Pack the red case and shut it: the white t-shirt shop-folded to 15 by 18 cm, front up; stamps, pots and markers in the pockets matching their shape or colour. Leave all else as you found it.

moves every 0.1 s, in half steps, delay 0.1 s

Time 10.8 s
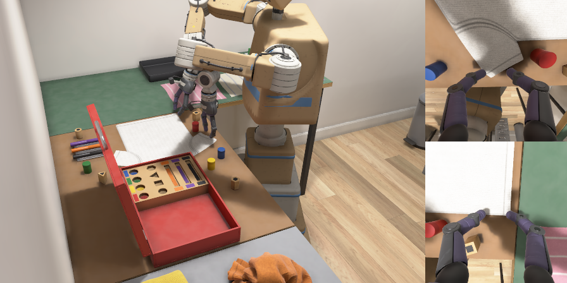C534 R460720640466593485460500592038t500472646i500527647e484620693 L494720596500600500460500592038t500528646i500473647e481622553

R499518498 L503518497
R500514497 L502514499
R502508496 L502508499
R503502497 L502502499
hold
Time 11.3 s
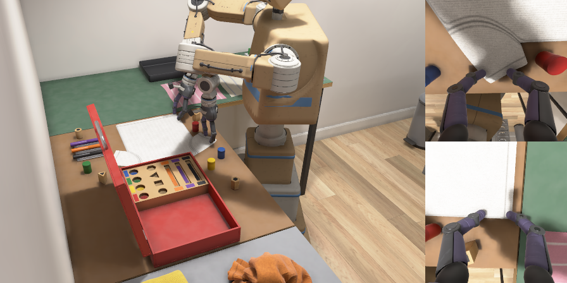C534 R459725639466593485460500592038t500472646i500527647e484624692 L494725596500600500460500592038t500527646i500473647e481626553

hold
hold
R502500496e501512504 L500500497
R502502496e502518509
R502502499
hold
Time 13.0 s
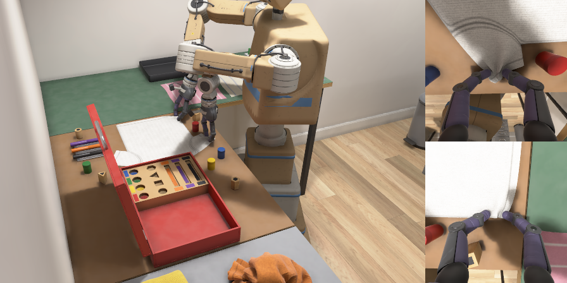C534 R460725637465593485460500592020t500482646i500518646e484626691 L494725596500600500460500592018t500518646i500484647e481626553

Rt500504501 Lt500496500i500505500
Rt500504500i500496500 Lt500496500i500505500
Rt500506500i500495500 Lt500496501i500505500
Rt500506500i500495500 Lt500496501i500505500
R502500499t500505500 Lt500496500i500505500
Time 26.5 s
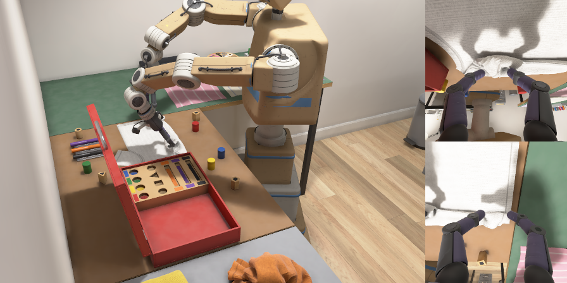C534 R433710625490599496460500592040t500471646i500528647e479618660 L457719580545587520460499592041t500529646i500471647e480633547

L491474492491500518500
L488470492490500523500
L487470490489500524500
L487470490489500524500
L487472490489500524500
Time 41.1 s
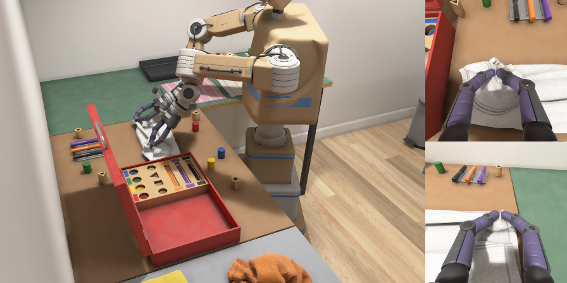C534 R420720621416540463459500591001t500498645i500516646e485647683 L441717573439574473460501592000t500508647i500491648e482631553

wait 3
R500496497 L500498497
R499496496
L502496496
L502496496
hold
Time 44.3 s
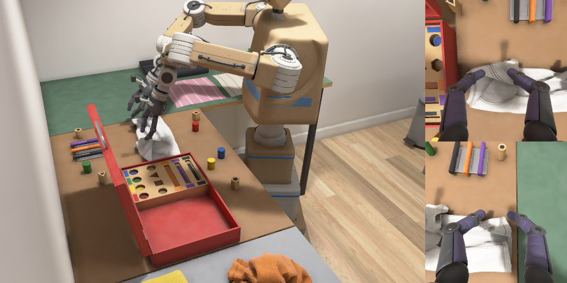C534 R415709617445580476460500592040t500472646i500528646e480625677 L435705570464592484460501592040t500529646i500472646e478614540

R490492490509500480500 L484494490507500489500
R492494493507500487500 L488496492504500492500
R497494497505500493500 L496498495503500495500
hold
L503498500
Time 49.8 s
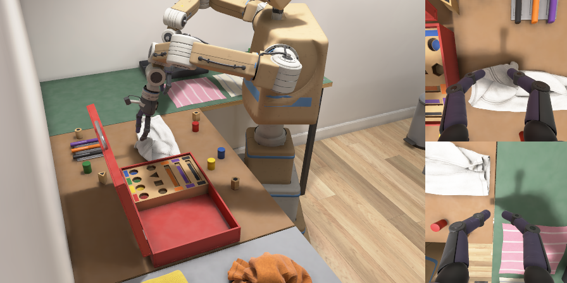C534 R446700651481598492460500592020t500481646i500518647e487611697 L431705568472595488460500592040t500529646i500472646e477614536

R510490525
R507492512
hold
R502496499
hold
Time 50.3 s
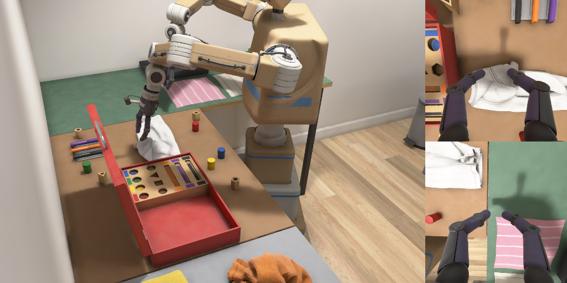C534 R448698657481598492460500592020t500481646i500518647e491610703 L431705568472595488460500592040t500529646i500472646e477614536

Rt500498500i500502500 Lt500495500i500505500
R501498494500506500500
R497498490497514500500 Lt500499500i500501500
R492498483496524498500 Lt500494498i500509498
R489500480493530498500 Lt500499500i500501500
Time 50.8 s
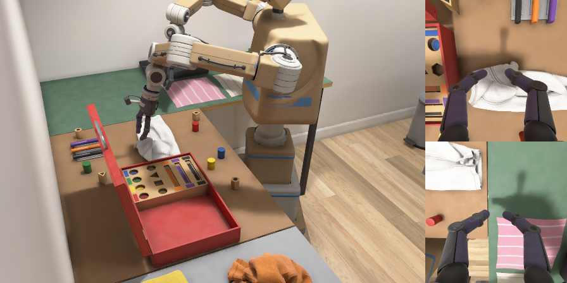C534 R447698656481598492464501593023t500480646i500520647e490610702 L431705568472595488460500592033t500525646i500476646e477614536

R488502479493534498500 Lt500494499i500508498
R485504479493534498500 Lt500502501i500498501
R485504479493534498500
R485504479493534498500 Lt500503501
R484502477493534498500
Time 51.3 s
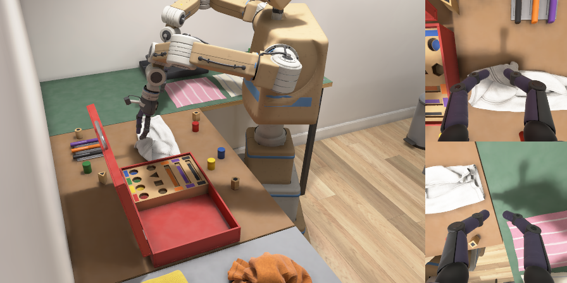C534 R443699651481598492493507599024t500479646i500520647e487612697 L431705568472595488460500592027t500523646i500479646e477614536

R484502477493534498500
R486504476495532497500
R486504476496532498500
R487504477494534499500 L498498504500502500500
R487504477493534498500 L494500512502504499500
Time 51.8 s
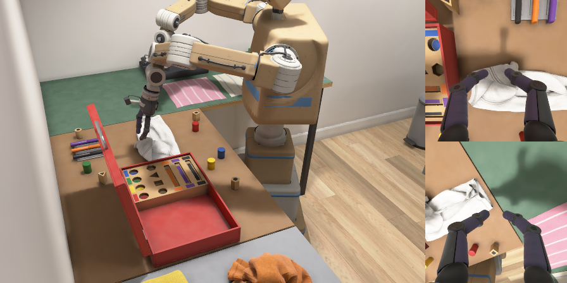C534 R438701646481598492523512597024t500479646i500520647e484615690 L431705568472595488460500592030t500524646i500478646e477614536

R484506477493534498500 L489504519504508499500
R484506474493534498500 L482506522507510499500
R485506471495534497500 L480510523507512499500
R482506471495534497500 L483514524507512499500
R481508469495534497500 L488516520507512497500
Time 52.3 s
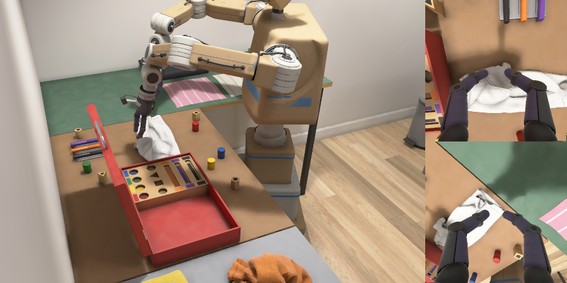C534 R434703639482598492551516584024t500479646i500520647e481619682 L427707574472596493467497594030t500524646i500478646e478616540

R479508468496534498500 L489516519509512498500
R479508468496534498500 L493520513507512499500
R480508472495532497500 L495522507506510501500
R483508475495532497500 L499526506504506499500
R485510479496534498500 L499530506
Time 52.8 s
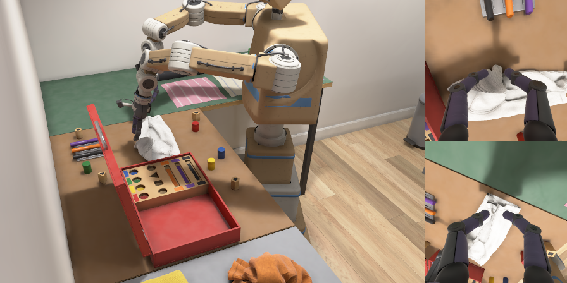C534 R428706632483598493575517564024t500479646i500520647e479622670 L424712578474597502477492597030t500524646i500478646e478621542

R489514483496534498500 L501532504
R493518488496532498500 L503532503
R497534490496522498500 L504530502
R501548492497510500500 L504526499
R503546495 L506520501
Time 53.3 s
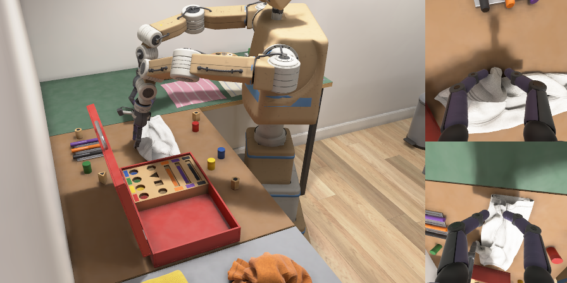C534 R424712627485599494590517541024t500479646i500520647e479628659 L424721580475597503478491597030t500524646i500478646e479628545

R504534499 L506514501
R504516499
hold
hold
hold
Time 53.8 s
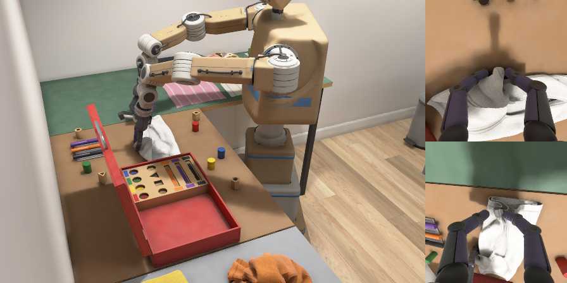C534 R424720626484599493590517540024t500479646i500520647e480633656 L424725580474597503478491597030t500524646i500478646e479631546

Li500499500
hold
R507496502
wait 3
R506500501t500505500i500495500 L506498501t500495500i500504500
R503502500 L505498503
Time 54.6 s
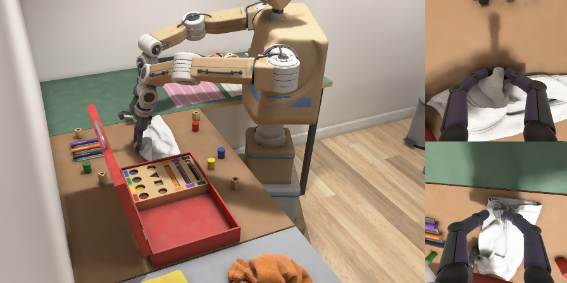C534 R424720627484599493590517540024t500479646i500520647e479633657 L424725580474597503478491597030t500524646i500477646e479631545

Rt500505500i500495500 Lt500495500i500504500
R506498501t500505500i500495500 Lt500495500i500504500
Rt500505500i500495500 Lt500495500i500504500
Rt500505500i500495500 Lt500495500i500504500
Rt500505500i500494500 Lt500495500i500504500
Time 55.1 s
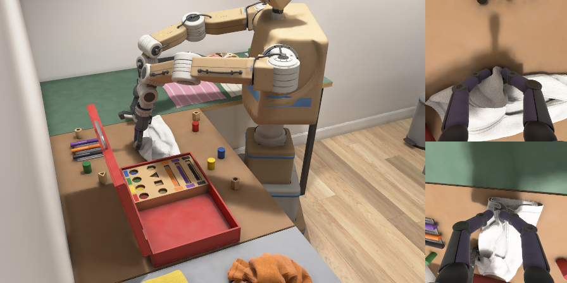C534 R424720627484599493590517540009t500488646i500513647e480633656 L424725581474597503478491597016t500516646i500483646e479631546

Rt500505500i500494500 Lt500495500i500504500
Rt500505500i500494500 Lt500495500i500504500
Rt500506499i500493499 Lt500495500i500504500
Rt500507499i500491499 Lt500495500i500504500
Rt500507497i500490496 Lt500494500i500505500
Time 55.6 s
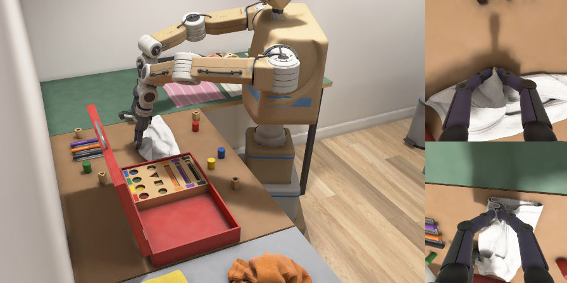C534 R424720627484599493590517540001t500492647i500509649e480633656 L424725581474597503478491597004t500508646i500488646e479631546

Rt500513494i500482491 L504496499t500494500i500505500
Rt500518491i500475487 Lt500494499i500506500
Rt500518491i500474486 Lt500492496i500510496
Rt500518491i500474487 Lt500486493i500518492
Lt500482491i500524488
Lt500482491
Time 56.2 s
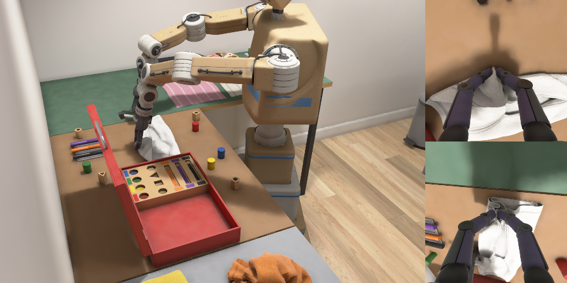C534 R424720627484599493590517540000t500493648i500509648e480633656 L424725581474597503478491597000t500505648i500489648e479631546

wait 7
Rt500520489i500471484 Lt500480489i500527486
Rt500521489i500470483 Li500528486
Lt500479489
L503496497
R503494500 L505490496501494502500
R499490498500502503500 L504482492503488500500e497502493
R496486498499502506500 L504474489504480499500t500484492i500521490
R493482498498500507500 L504468486506472498500t500488495i500516494
R490482498495498507500 L504466486507470499500
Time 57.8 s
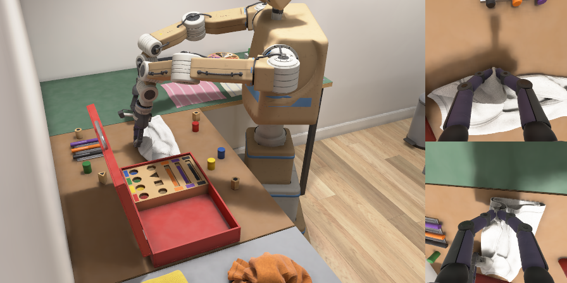C534 R422719626482598493590519539000t500493648i500509648e480633657 L424721579474597502468489594000t500505648i500489648e478630544

R490482498495500507500 L504466486507468499500
R489484496496500508500 L505468483507468499500t500488494
R488486494498500507500 L507468484506470498500
R486490496498500507500 L506470482506470498500
R488492494496500508500 L506470482506470498500
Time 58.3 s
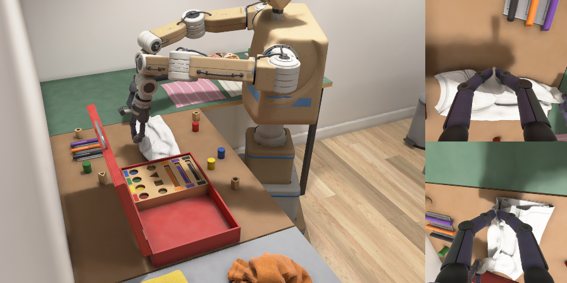C534 R418715625476597490588526539000t500493648i500508648e479631659 L425713576474597501443484581000t500505648i500488648e477625538

R488494494495500509500 L506472482506468498500
R488496494496500508500 L507472484504470499500
R488498494496500508500 L506474482506470501500
R487498493496500508500 L505474481507470499500
R487498493498500510500 L504474479507468499500
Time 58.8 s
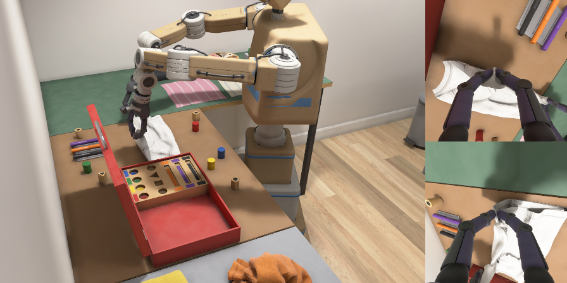C534 R413715623470594487586533538000t500493648i500508648e479632660 L425707571475597500423480561000t500505648i500488648e476622534

R488498494498500510500 L505474481506468498500
R489500493496500508500 L506476479506468498500
R488502494495500509500 L506478479506470498500
R491502495496500508500 L506480479504472499500e500484490
R492500496498500507500 L509482482504476499500e501478489
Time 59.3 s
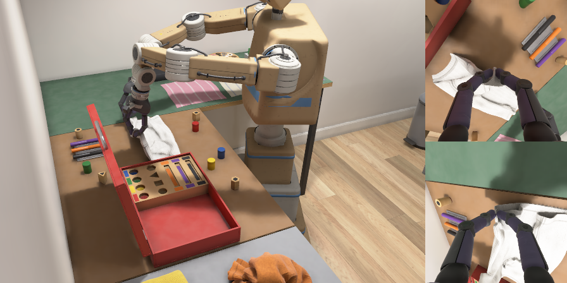C534 R409716622463591484584541537000t500493648i500508648e479634660 L426701566476597498409478536000t500505648i500488648e476620529

R495498497497500505500 L507484487504482499500e502480496
R497500497498500504500 L507492489503488497500e502488499
L505494493502494499500e500498500
Le500502503
hold
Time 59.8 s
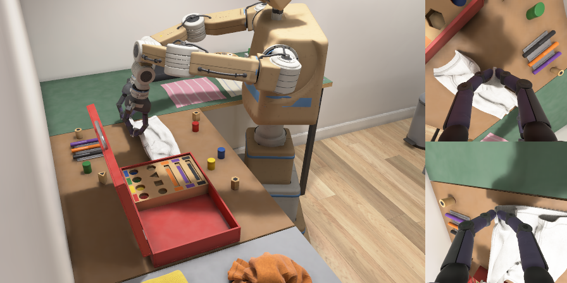C534 R406716621460590483582544536000t500493648i500508648e480635660 L426699563477597498405478524000t500505648i500488648e476616526

hold
L503498500
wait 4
R504498502 L504502499498500501500
R504502502498500501500 L504510499497500503500
R504508499498500504500 L504518499495500507500
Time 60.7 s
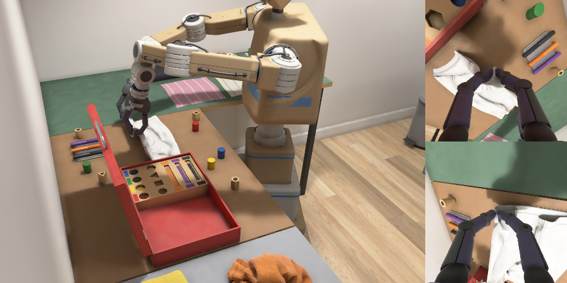C534 R406717621460590483582544536000t500493648i500508648e480635659 L426700563477597498406478524000t500505648i500488648e476616526

R504510499 L507522499493500508500
R506510501498500504500 L511516501493500508500
R507506502497500505500 L515508503492500509500
R511500504498500507500 L523504507492500509500
R514494504498500507500 L529502510491500508500
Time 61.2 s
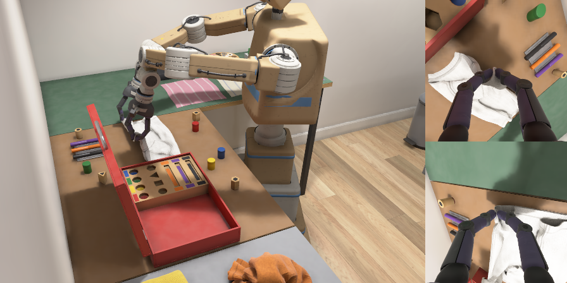C534 R406719621457588481581547536000t500493648i500508648e480637662 L428704563471595493407474526000t500505648i500488648e476618527

R515494506497500505500 L532502511492500506500e502494519
R516494507497500505500 L533502512492502506500e503488523
R516494507497500505500 L533504512491500508500e504492530
R518494506497500505500 L531504513491500508500e505494535
R518500506497500505500 L530508512492500509500e505498535
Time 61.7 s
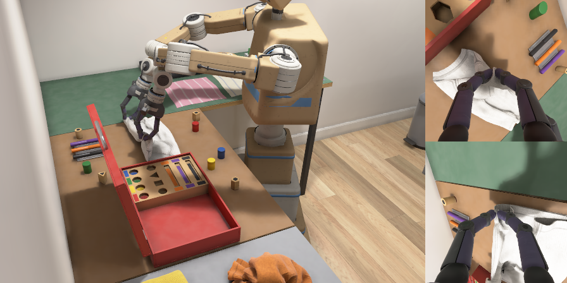C534 R409719622452585479578552534000t500493648i500508648e480637672 L435705566465593486409470529000t500505648i500488648e477616532

R518500506497500505500 L529508510492500509500e506498536
R516498507498500507500 L529510510491500508500e507502538
R518500506 L526514510491500508500e508508542
R517500505498500504500 L523516510492500506500e509510539
R514498504497500505500 L522518508494500505500e508510532
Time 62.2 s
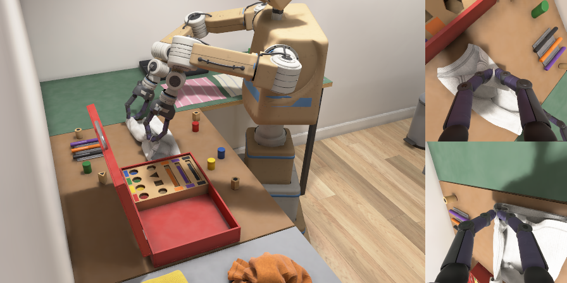C534 R413719624448583478576556533000t500493648i500508648e481639679 L441709569458588479412465531000t500505648i500488648e478616542

R515502506497500505500 L523520507494502505500e508516532
R515504506498500504500 L522520505495502507500
R514506504498500504500 L518520503495500507500
R513506503498498504500 L515516503
R510504502 L511512501497500503500
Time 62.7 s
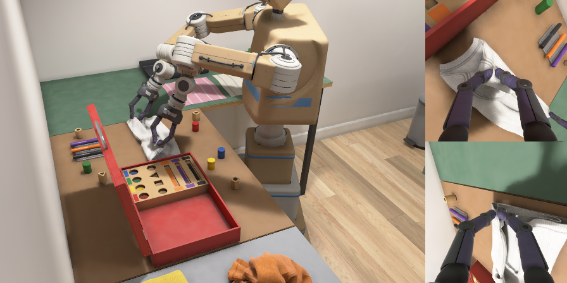C534 R416720625445580476573560532000t500492648i500508648e483640685 L446714571453585475414462534000t500505648i500488648e480620549

R508502501500500503500 L510510500
R504500499 L506504498498500501500
L504500499
hold
hold
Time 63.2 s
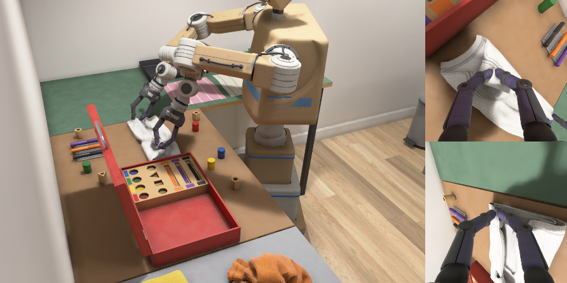C534 R417722626444579475572562532000t500492648i500508648e484641686 L448717571452584473414462534000t500505648i500488648e481622552

hold
hold
R502496496
R499496496
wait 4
L496490495502502499500
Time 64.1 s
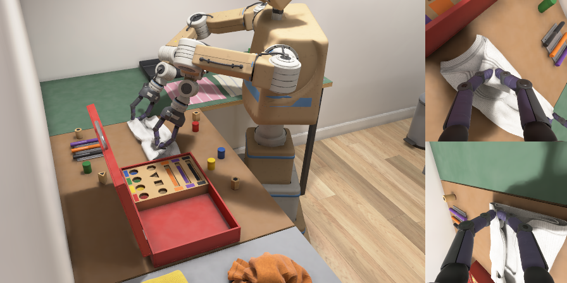C534 R417722625444579475572562532000t500492648i500508648e484641686 L448717571452584473414462534000t500505648i500488648e481622552

R500496497 L488482492502504496500
L478474489502508493500
R499496496 L469470487502510490500
L463470483502508490500
R500496497 L462474482502506490500
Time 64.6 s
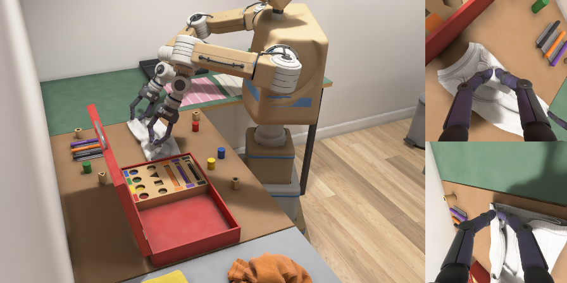C534 R416721625444579475572562532000t500492648i500508648e484641685 L442712569456587477414466539000t500505648i500488648e479618546

R500496497 L461480480
R499494496 L459482481502502499500
R499496496 L462488482
L467492485
R500496497 L476496489
